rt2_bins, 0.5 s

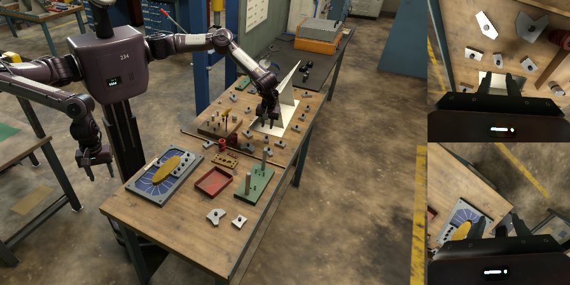R 476 -241 1082, 0 1 -100, -36 -93 -1, 59. L 494 569 969, -10 17 -98, -84 -54 -1, 32. Base. Camera 1314 -317 1826, -64 43 -63, 57 82 -2

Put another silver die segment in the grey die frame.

0 128 128 128 128 128 128 117 128 136 75 128 129 120 182 128 128 128
